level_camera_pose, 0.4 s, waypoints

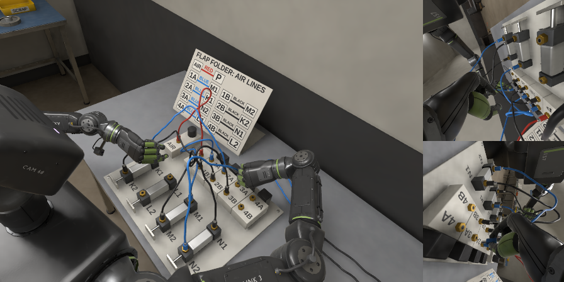R 145 720 547, -33 71 62, -88 0 -47, 0, tips 10 37 123, 17 57 125, 7 45 63, -10 43 56, -22 42 51. L -119 638 573, 87 34 35, -37 -1 93, 11, tips 15 -28 124, 15 -66 125, 6 -43 74, -10 -40 66, -21 -39 60. Base. Camera 826, 4 71 70, 100 -6 0
R536680387467571562412500453000t500500500i500500500m500500500r500500500l500500500 L470659393587534535463499593011t500500500i500500500m500500500r500500500l500500500 B500500500

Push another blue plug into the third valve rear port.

R535682388466571562412500453000t509531486i505470484
